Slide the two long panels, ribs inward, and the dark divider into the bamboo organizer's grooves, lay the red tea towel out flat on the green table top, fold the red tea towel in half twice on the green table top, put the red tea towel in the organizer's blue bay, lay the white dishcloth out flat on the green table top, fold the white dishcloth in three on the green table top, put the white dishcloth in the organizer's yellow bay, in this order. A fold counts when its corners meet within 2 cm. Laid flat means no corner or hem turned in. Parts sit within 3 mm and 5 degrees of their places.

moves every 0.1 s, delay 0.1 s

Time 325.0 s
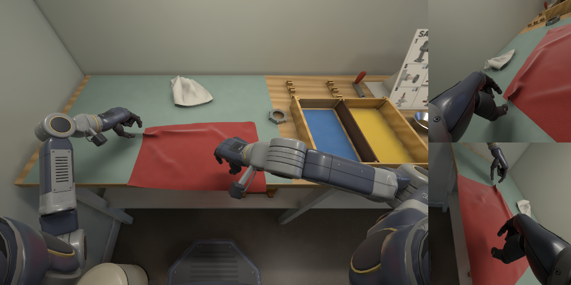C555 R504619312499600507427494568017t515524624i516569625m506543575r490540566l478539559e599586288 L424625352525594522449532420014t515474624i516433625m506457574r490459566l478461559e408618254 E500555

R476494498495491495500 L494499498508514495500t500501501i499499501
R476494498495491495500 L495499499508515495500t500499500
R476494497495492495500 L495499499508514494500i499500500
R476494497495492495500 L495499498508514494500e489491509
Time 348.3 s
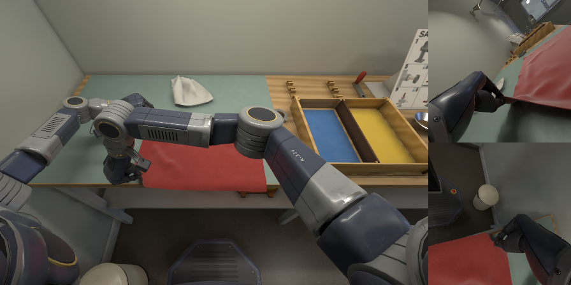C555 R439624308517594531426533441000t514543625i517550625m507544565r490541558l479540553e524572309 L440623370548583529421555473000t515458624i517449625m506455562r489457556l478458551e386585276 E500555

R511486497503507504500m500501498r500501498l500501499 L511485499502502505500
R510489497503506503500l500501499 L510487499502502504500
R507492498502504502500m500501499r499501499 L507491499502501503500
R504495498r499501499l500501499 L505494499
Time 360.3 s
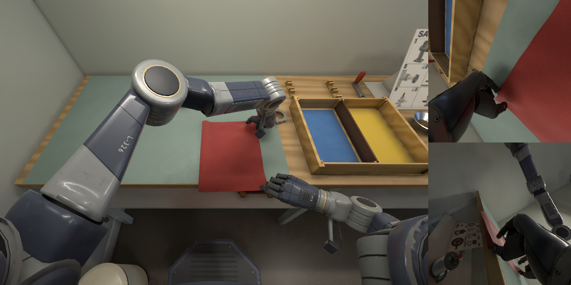C555 R540634299449570550419441500007t515531624i515563626m507544574r490540566l479539559e617574218 L536631366458576549413451500009t515470624i515437625m507456574r490459564l478460558e470550312 E500555

R506497497498498494500t500498500e504488502 L506497497501501494500i500499500r500501501l500500501
R505495497498497493500t500498500i500501500e505487503 L505495497501500494500t500501500
R504494495497497492500i500501500e505485503 L503493497501500493500i500499500r500501501e493493502
R503493495497496491500i500502500e505483504 L502491498501500492500t500501500i500498500
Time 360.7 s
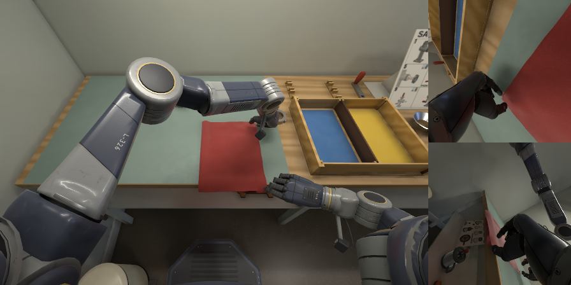C555 R543632298455577545413450499010t515529624i515564626m507544574r490540566l479539559e619567219 L539629365465579550408460500010t515471624i515436625m507456574r490460565l478461559e467548313 E500555

R502492494497496490500t500499500 L502491498500500492500t500501500
R502492494497496490500t500499500 L502491497500500493500t500501500
R502493495497496491500 L502491497500500493500t500501500
R502493496498496492500e504480510 L502491498500500493500
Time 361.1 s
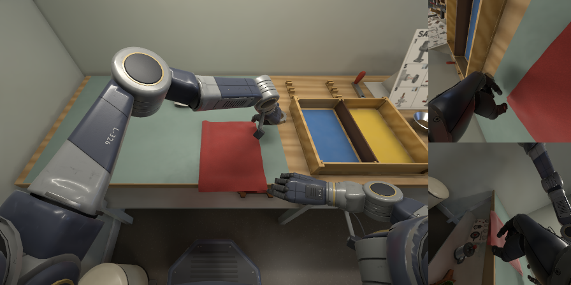C555 R544629296464585538407463495012t515528624i515566626m507544574r490540566l479539559e622556224 L540626365475583550404470500012t515472624i515434625m507456574r490460566l478461559e462545314 E500555

R501494496498497494500 L501493498500500495500
R501496497499499496500e500495501 L500495498500500497500
hold
hold
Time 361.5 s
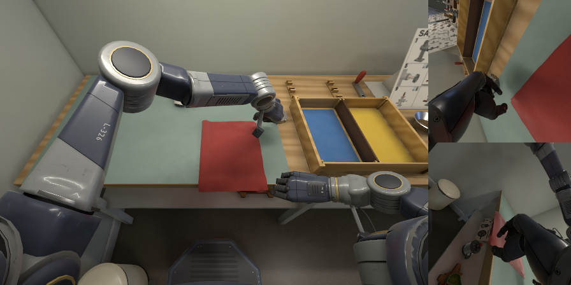C555 R545627295469588536405469494012t515528624i515566626m507544574r490540566l479539559e622552224 L541623364479584550403475500012t515472624i515434625m507456574r490460566l478461559e460544315 E500555

hold
hold
B497498500
B487491500
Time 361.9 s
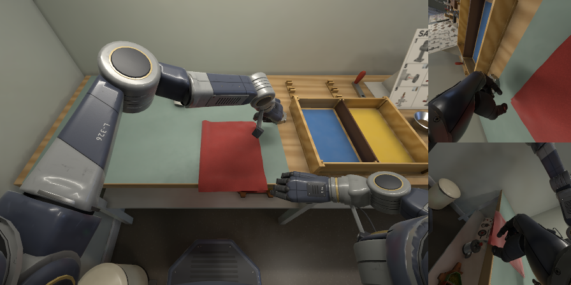C555 R545628295469588536405469494012t515528624i515566626m507544574r490540566l479539559e622553224 L541624364479584550403475500012t515472624i515434625m507456574r490460566l478461559e460544314 E500555

R500499497 B474481500
B464474499
B460472499
B463474499
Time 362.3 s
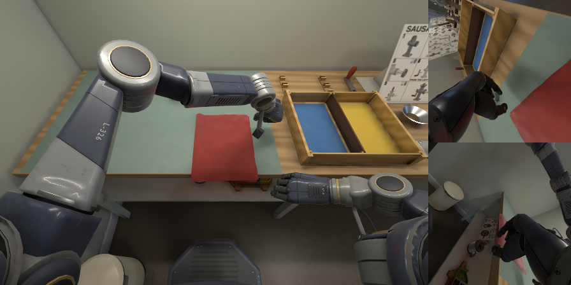C555 R545627294469588536405469494012t515528624i515566626m507544574r490540566l479539559e621552223 L541623364479584551403475500012t515472624i515434625m507456574r490460566l478461559e460544315 E500555

B472480499
L495502505499500499500 B486490500
L495502505
hold
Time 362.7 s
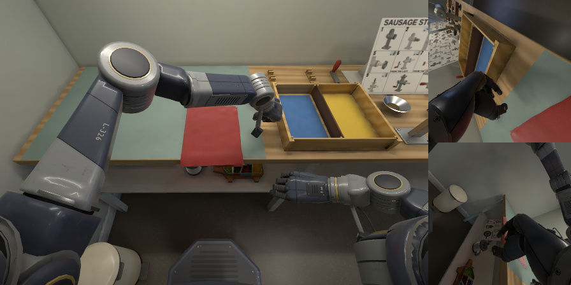C555 R544627295469588536405469494012t515528624i515566626m507544574r490540566l479539559e621553226 L540623365479584550403475500012t515472624i515434625m507456574r490460566l478461559e458545316 E500555

hold
hold
hold
hold
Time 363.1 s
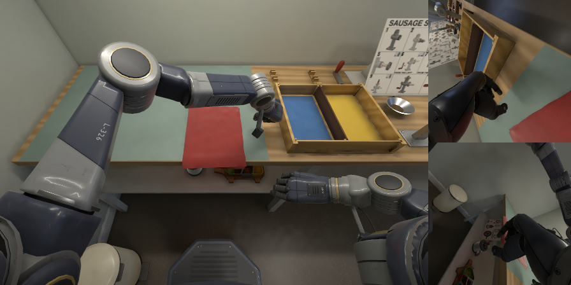C555 R545627294469588536405469494012t515528624i515566626m507544574r490540566l479539559e622552224 L542624364479584550403476501012t515472624i515434625m507456574r490460566l478461559e460544315 E500555

hold
hold
hold
L500499498
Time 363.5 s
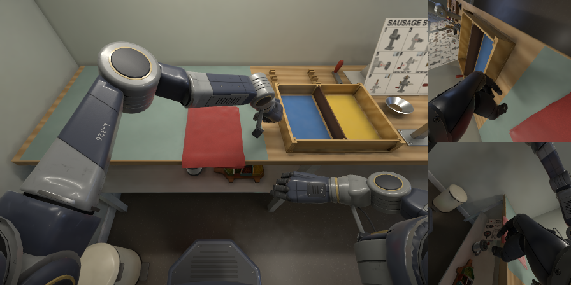C555 R545628294469588536405469494012t515528624i515566626m507544574r490540566l479539559e622552224 L541624364479584550403476500012t515472624i515434625m507456574r490460566l478461559e460545314 E500555

R501500498500500499500
R502502499500500498500e500501502
R501503501499499497500e502503503
R502503502499499496500e501504504
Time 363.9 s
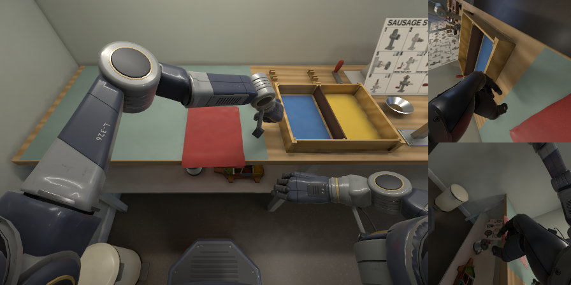C555 R546629295471589535404472493012t515528624i515566626m507544574r490540566l479539559e622553225 L542624364479584550403476501012t515472624i515434625m507456574r490460566l478461559e460545315 E500555

R504504503499500495500e501503504
R505505504498500494500e502503506
R506505505498500493500e501503507 Le499502500
R508506506499501492500e501503506
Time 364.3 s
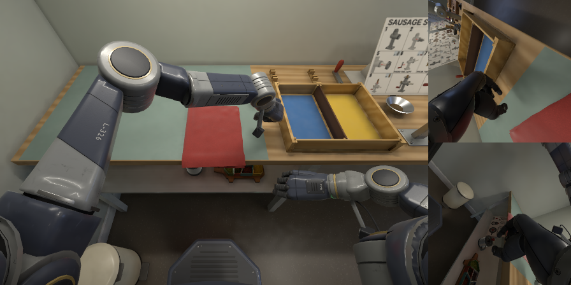C555 R549631297479592533402480494012t515528624i515566626m507544574r490540566l479539559e622554227 L542623364479584550403476501012t515472624i515434625m507456574r490460566l478461559e460545315 E500555

R509506508500501491500e501504507
R510506511500502491500e501506508 L499499499
R512506513500503490500e501506509
R514505515500505489500e501505510
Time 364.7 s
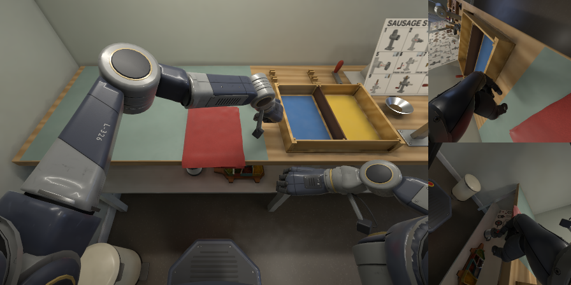C555 R555635302493594533400494497012t515528624i515566626m507544574r490540566l479539559e623557230 L542624364479584550403476500012t515472624i515434625m507456574r490460566l478461559e460545315 E500555

R514504517501506489500e501505511
R515503519502508489500e501506509
R516503520502509489500e501506510
R516502520503511489500e501505510
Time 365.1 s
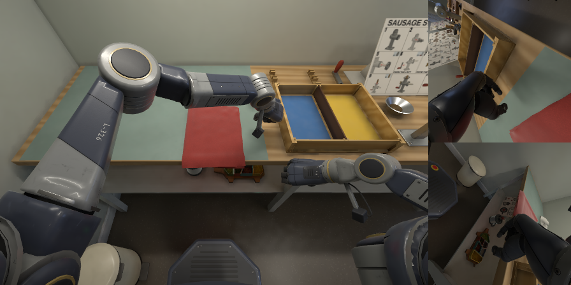C555 R563636311512593534401510508012t515528624i515566626m507544574r490540566l479539559e623559234 L542624364479584550403476501012t515472624i515434625m507456574r490460566l478461559e460545315 E500555

R515501520503513490500e501504511
R514500520504514492500
R513500518505514493500
R510501516505515495500e500504509
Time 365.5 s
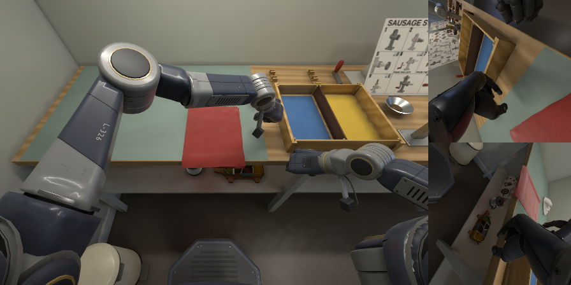C555 R571637321533588534408522532012t515528624i515566626m507544574r490540566l479539559e624561238 L542624364479584550403476501012t515472624i515434625m507456574r490460566l478461559e460545315 E500555

R508501514506515497500e500502509
R505501512506515498500e500502510
R502500511507514500500e500502509
R502498514508513502500e499501509
